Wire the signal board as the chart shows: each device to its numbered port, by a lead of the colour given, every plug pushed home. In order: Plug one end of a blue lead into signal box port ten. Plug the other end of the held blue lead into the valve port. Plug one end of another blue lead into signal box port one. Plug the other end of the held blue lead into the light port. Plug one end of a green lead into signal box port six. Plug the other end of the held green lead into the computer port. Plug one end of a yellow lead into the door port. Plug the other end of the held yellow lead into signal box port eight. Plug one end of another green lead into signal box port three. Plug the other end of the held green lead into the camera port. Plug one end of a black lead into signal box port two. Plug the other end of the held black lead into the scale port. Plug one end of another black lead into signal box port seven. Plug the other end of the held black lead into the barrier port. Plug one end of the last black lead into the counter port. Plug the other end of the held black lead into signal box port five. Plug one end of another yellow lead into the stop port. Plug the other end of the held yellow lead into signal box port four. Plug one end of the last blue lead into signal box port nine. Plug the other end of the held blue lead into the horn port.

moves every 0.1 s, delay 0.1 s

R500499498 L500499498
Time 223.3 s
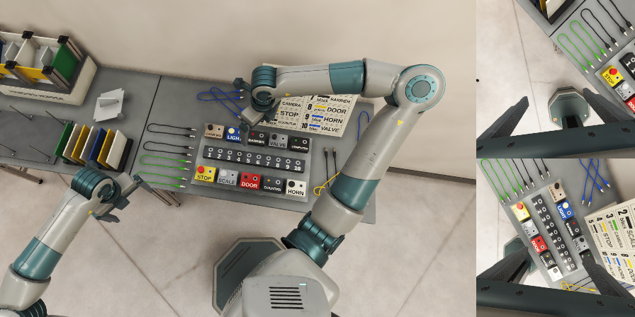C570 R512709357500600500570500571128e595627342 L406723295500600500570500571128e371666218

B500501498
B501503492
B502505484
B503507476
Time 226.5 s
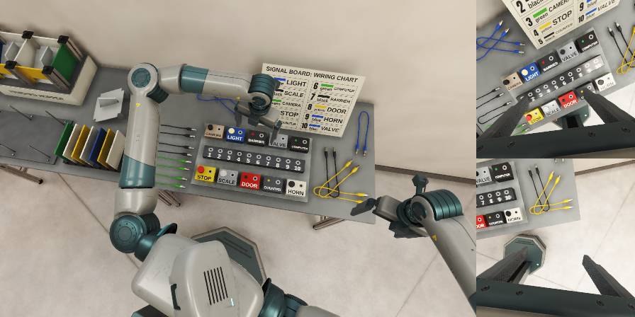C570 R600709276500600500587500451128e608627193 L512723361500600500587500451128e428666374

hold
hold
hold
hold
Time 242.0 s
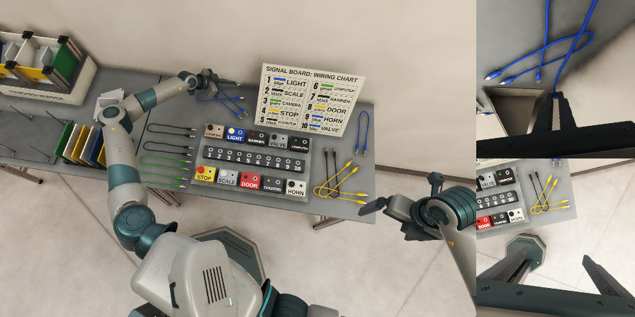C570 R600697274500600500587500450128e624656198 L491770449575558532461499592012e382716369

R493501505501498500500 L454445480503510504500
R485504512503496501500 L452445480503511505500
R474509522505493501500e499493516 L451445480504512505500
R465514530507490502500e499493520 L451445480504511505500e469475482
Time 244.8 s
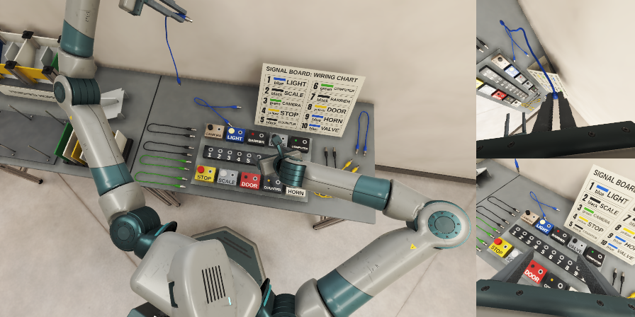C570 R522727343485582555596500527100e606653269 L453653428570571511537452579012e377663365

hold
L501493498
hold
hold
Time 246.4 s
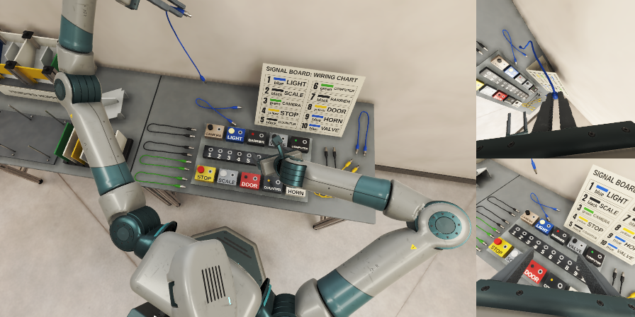C570 R522727343484582555596500527100e606653269 L453649427569571511539450577012e380660365

hold
hold
hold
hold
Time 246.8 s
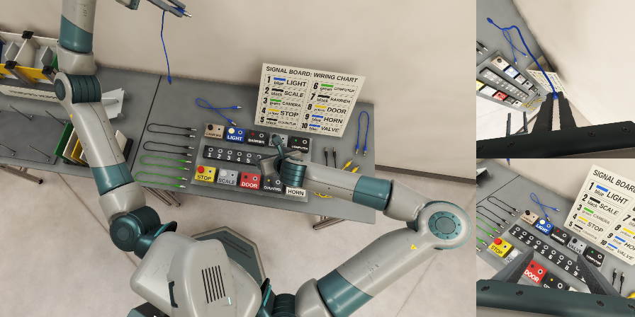C570 R522727343484582555596500527100e606653269 L453649427569571511539450577012e380660365

hold
hold
hold
hold
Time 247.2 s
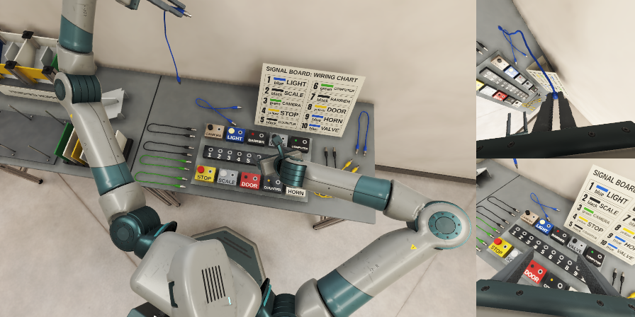C570 R522727343484582555596500527100e606653269 L453649427569571511539450577012e380660365

hold
hold
hold
hold
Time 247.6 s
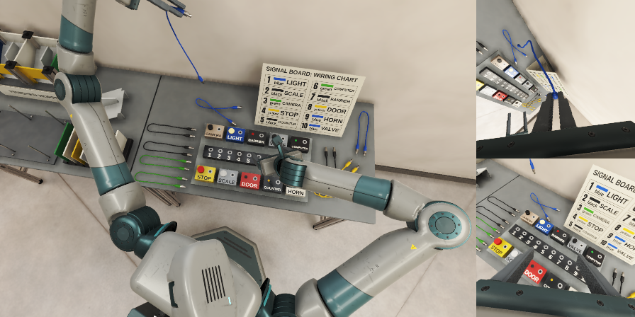C570 R522727343484582555596500527100e606653269 L453649427569571511539450577012e380660365

hold
hold
hold
hold
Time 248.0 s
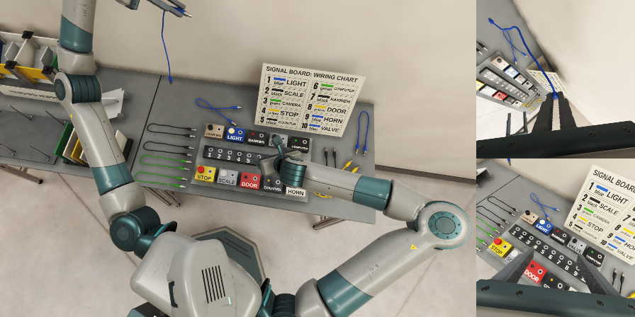C570 R522727343484582555596500527100e606653269 L453649427569571511539450577012e380660365

hold
hold
hold
hold
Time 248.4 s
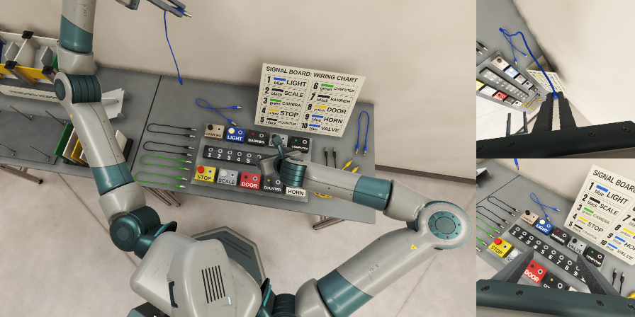C570 R522727343484582555596500527100e606653269 L453649427569571511539450577012e380660365

hold
hold
hold
hold
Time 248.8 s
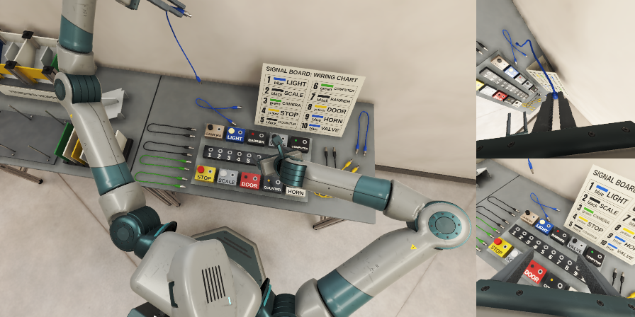C570 R522727343484582555596500527100e606653269 L453649427569571511539450577012e380660365

hold
hold
hold
hold
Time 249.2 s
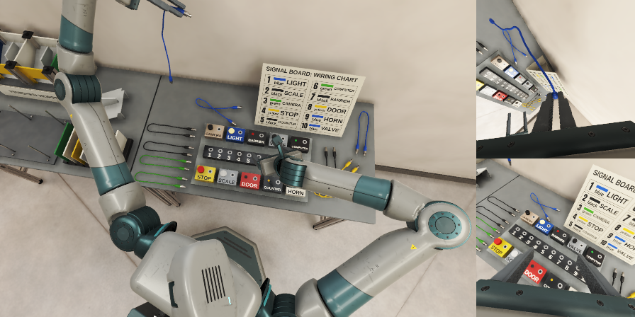C570 R522727343484582555596500527100e606653269 L453649427569571511539450577012e380660365

hold
hold
hold
hold
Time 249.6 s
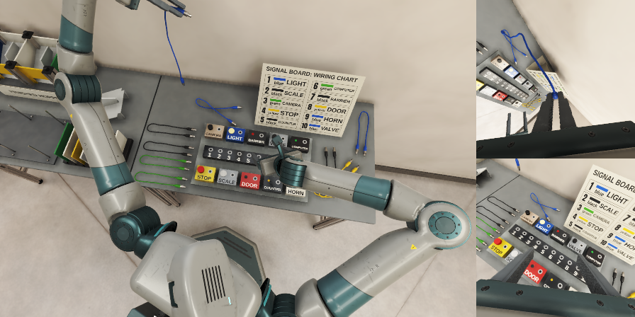C570 R522727343484582555596500527100e606653269 L453649427569571511539450577012e380660365

hold
hold
hold
hold
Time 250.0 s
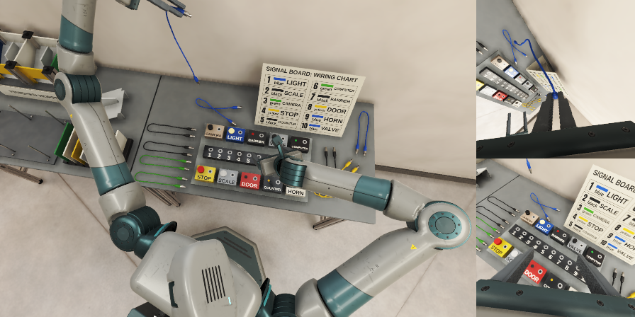C570 R522727343484582555596500527100e606653269 L453649427569571511539450577012e380660365

hold
hold
hold
hold
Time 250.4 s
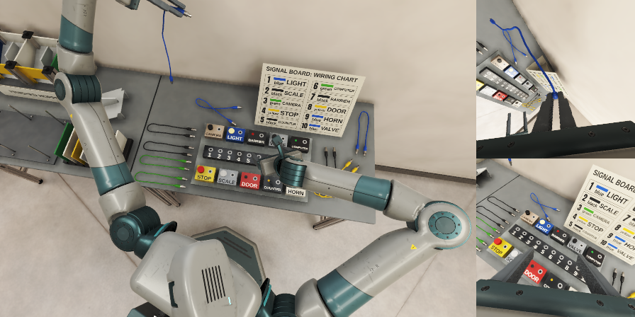C570 R522727343484582555596500527100e606653269 L453649427569571511539450577012e380660365

hold
hold
hold
hold
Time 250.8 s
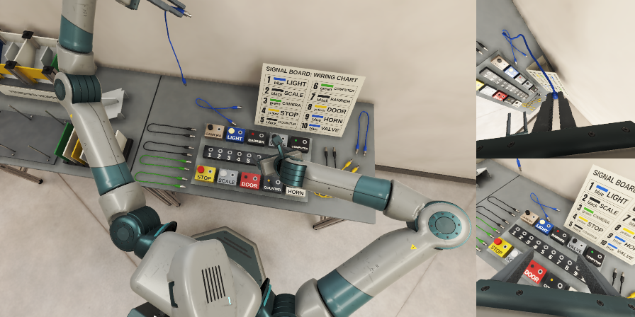C570 R522727343484582555596500527100e606653269 L453649427569571511539450577012e380660365

hold
hold
hold
hold
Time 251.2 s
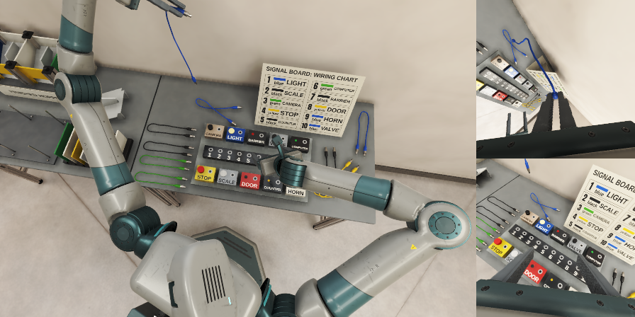C570 R522727343484582555596500527100e606653269 L453649427569571511539450577012e380660365

hold
hold
hold
hold
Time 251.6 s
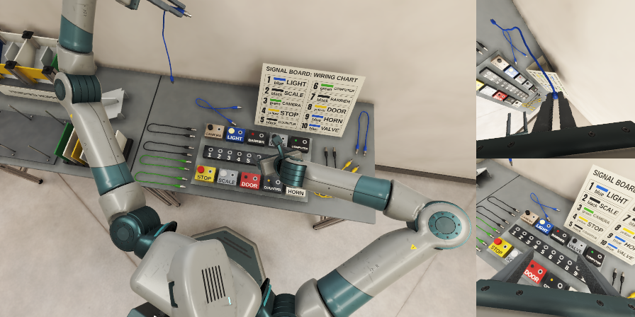C570 R522727343484582555596500527100e606653269 L453649427569571511539450577012e380660365

hold
hold
hold
hold
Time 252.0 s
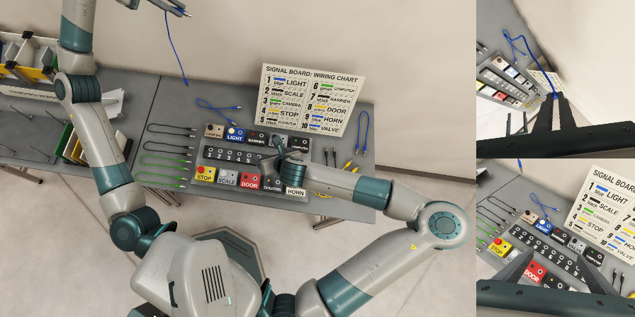C570 R522727343484582555596500527100e606653269 L453649427569571511539450577012e380660365

hold
hold
hold
hold
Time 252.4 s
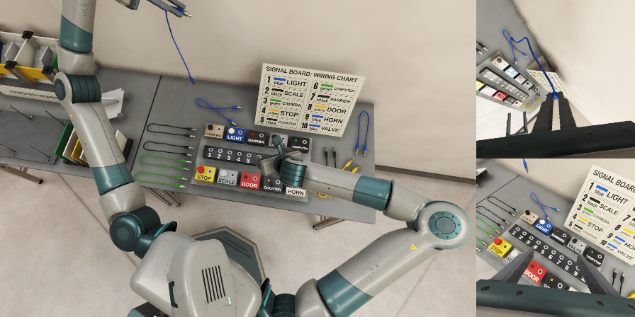C570 R522727343484582555596500527100e606653269 L453649427569571511539450577012e380660365

hold
hold
hold
hold
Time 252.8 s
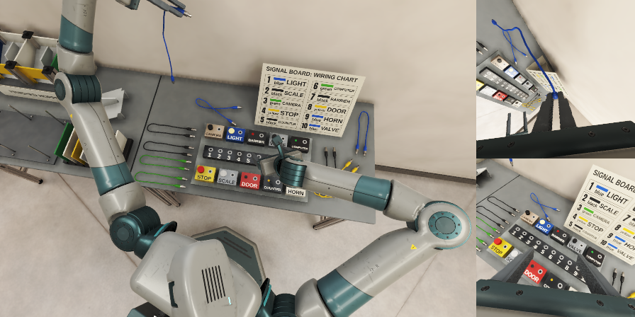C570 R522727343484582555596500527100e606653269 L453649427569571511539450577012e380660365

hold
hold
hold
hold
